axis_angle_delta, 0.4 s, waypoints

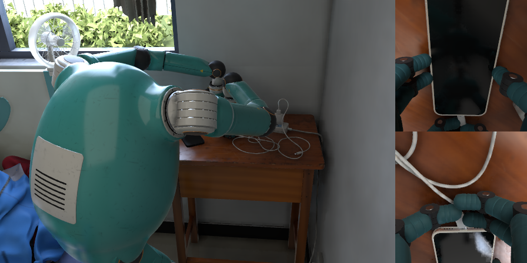R 547 -47 746, -2 1 -100, -91 42 2, 0, tips 0 -8 128, 12 1 128, -12 8 131. L 588 46 764, 1 1 -100, 89 -45 1, 68, tips 0 44 145, 12 -41 146, -12 -40 146. Base. Camera -654 -790 1585, 69 53 -50, 58 -81 -5

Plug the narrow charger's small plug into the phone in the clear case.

right position: -0.1 0.8 -0.3; rotation: 0.07 0.02 -1.00 3.3; thumb: 0.0 1.3 -0.9; index: 0.0 -0.7 -0.5; middle: 0.0 -1.4 -0.9
left position: -0.3 -0.6 -0.3; rotation: -0.42 0.89 -0.19 0.7; gripper: 5.1; thumb: 0.0 -3.1 -0.7; index: 0.0 2.3 -0.5; middle: 0.0 2.7 -0.6
base: 0.0 0.0 0.0
